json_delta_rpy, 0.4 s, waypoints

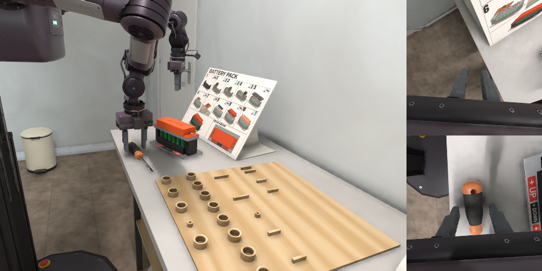R 335 -6 32, -2 5 -100, 95 31 0, 50. L 540 340 171, 0 0 -100, -37 -93 0, 23. Base. Camera 326 -893 389, 26 91 -34, 97 -26 5

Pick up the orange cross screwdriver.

{"right": {"position": {"x": -0.4, "y": 0.1, "z": -13.9}, "rotation": {"roll": 0.0, "pitch": -0.1, "yaw": 0.0}}, "left": {"position": {"x": -0.2, "y": -0.2, "z": 0.1}, "rotation": {"roll": 0.1, "pitch": 0.0, "yaw": 0.0}}, "base": {"forward": 0.1, "left": 0.0, "turn_left": 0.0}}
